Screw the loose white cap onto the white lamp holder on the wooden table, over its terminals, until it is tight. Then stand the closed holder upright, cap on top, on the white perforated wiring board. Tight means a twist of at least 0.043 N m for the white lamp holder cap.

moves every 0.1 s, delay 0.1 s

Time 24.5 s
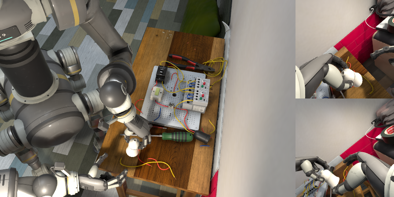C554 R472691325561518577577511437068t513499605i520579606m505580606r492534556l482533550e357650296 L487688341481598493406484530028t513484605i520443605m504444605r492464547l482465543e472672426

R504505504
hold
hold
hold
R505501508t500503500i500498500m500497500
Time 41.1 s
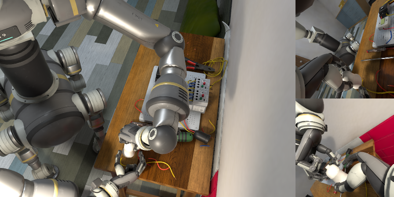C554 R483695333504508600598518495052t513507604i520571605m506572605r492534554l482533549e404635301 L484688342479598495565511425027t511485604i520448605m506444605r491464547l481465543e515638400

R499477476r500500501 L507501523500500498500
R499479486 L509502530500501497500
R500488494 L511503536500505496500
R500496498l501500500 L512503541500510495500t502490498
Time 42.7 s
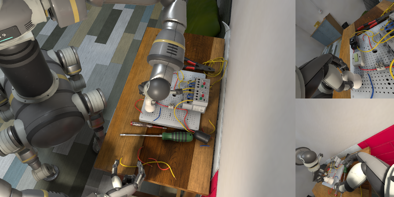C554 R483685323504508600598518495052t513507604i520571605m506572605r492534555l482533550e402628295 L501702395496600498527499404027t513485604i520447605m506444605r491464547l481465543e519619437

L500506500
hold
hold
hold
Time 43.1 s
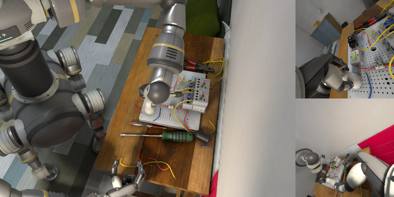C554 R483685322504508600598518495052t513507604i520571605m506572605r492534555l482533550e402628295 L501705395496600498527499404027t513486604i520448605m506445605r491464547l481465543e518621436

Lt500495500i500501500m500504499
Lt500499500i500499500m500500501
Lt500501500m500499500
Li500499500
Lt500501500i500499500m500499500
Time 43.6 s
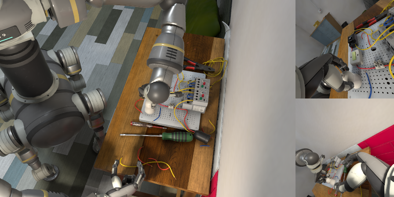C554 R483685322504508600598518495052t513507604i520571605m506572605r492534555l482533550e402628295 L501705395496600498527499404030t513487604i520447605m506444605r491464547l481465543e518621436

Li500498500m500498500
Lt500505500i500494500m500494500
Lt500507500i500487501m500489500r500500501l500500502
Lt500508500i500485500m500488500r500503503l501502504
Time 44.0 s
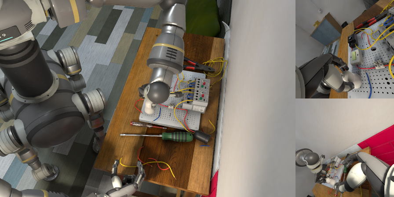C554 R483685322504508600598518495052t513507604i520571605m506572605r492534555l482533550e402628295 L501706395496600498527499404036t512490604i520443605m506440605r491464547l481465543e518621436

Lt500504500i500489500r500501504l501503504
Lt501500500l501501504
Lt500498500r500500502
L500494500t500497500r500500502l500500502
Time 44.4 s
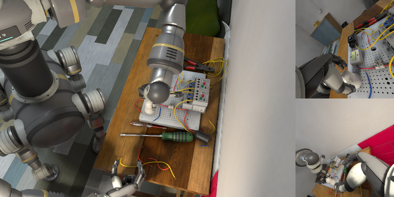C554 R483685322504508600598518495052t513507604i520571605m506572605r492534555l482533550e402628295 L501706395496600498527499404052t513495604i520430605m506430605r491465551l482467548e518621436

L500484500
L499472500r500500502l500500501
L497463501
L495462502r500500502
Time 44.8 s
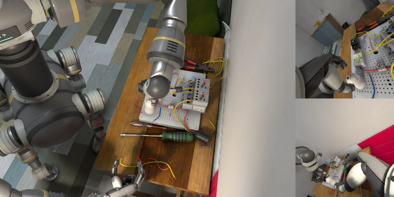C554 R483685322504508600598518495052t513507604i520571605m506572605r492534555l482533550e402628295 L500697395496600498527499404050t513492604i520430605m506429605r491466554l482467549e519617438

L491467503
L491477502
Lr500501501
L499498500
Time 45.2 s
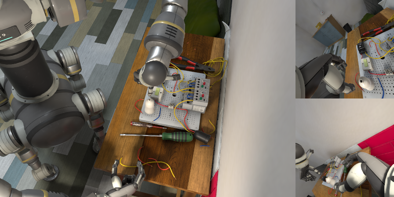C554 R483685322504508600598518495052t513507604i520571605m506572605r492534555l482533550e402628295 L497684396496600497527499404050t513492604i520430605m506429605r491466555l482467550e520609441

hold
L500500500
hold
hold
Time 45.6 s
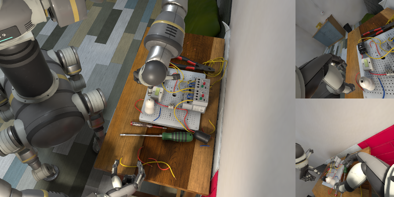C554 R483685322504508600598518495052t513507604i520571605m506572605r492534555l482533550e402628295 L497684396496600498527499404050t513492604i520430605m506429605r491467556l482467550e520608441

hold
hold
hold
hold
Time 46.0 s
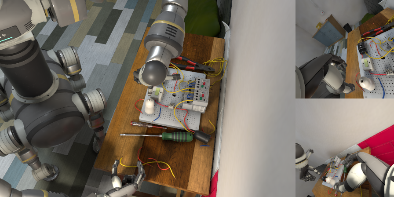C554 R483685322504508600598518495052t513507604i520571605m506572605r492534555l482533550e402628295 L497684396496600498527499404050t513492604i520430605m506429605r491467556l482467550e520608441

done
